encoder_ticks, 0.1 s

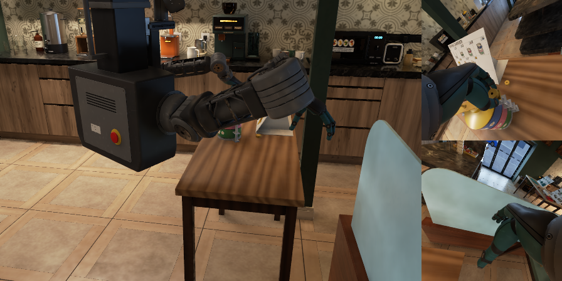R joints 31 118 -15 138 -97 90 -65, 363 -445 1053, 14 5 -99, 26 -96 -1, 96, tips 15 -12 123, 21 106 124, 4 106 125, -13 107 122. L joints 87 27 -79 81 61 -71 42, 673 69 975, 0 1 -100, -97 24 1, 21, tips 15 -29 124, 24 -66 126, 6 -65 125, -10 -40 61. Torso joints 416. Base. Camera -628 -878 1438, 70 60 -38, 65 -76 0
2395,3392,1872,3619,941,3074,1305,96,15,-12,123,21,106,124,4,106,125,-13,107,122,3034,2351,1152,2967,2746,1238,2522,21,15,-29,124,24,-66,126,6,-65,125,-10,-40,61,416,0,0,2048

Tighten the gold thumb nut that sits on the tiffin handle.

2397,3394,1872,3618,943,3076,1303,96,15,-12,123,21,106,124,4,106,125,-13,107,122,3019,2367,1182,2913,2929,1319,2155,6,16,-38,122,23,-58,124,6,-59,123,-10,-40,58,414,0,0,2048
